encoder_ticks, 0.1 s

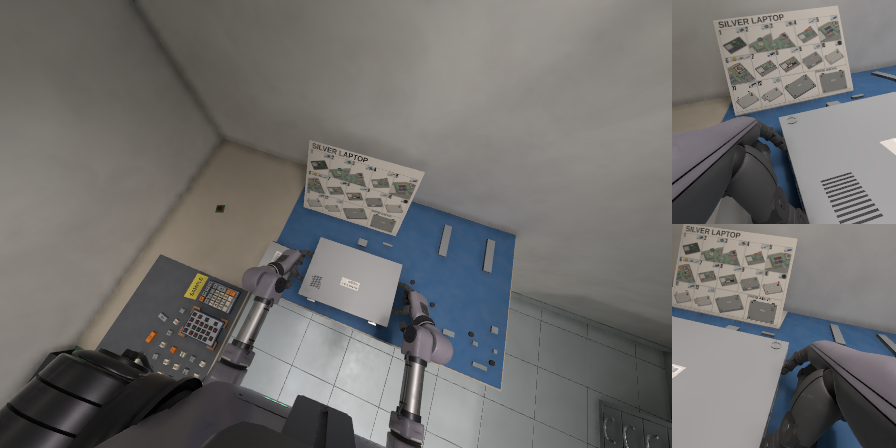R joints -25 -2 105 25 -41 1, 328 -182 839, 5 45 -89, 99 -11 0, 57, tips 15 -2 124, 25 95 126, 5 44 74, -11 40 66, -27 38 60. L joints -24 -1 105 27 -43 0, 329 181 840, 3 -45 -89, -100 -8 1, 56, tips 15 2 124, 25 -94 126, 5 -44 74, -11 -40 66, -27 -38 59. Torso joints 623. Base. Head 19 69. Camera 213 18 1710, 34 12 -93, 32 -95 0
1763,2029,3238,2332,1579,2059,57,15,-2,124,25,95,126,5,44,74,-11,40,66,-27,38,60,1771,2037,3237,2350,1560,2045,56,15,2,124,25,-94,126,5,-44,74,-11,-40,66,-27,-38,59,623,0,0,2048,2262,2830

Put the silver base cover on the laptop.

1774,2039,3230,2342,1553,2062,57,16,-3,124,25,94,126,5,43,74,-11,40,66,-27,38,59,1778,2037,3229,2342,1550,2054,56,17,2,125,25,-95,126,5,-44,74,-12,-40,66,-27,-38,59,623,0,0,2048,2262,2830
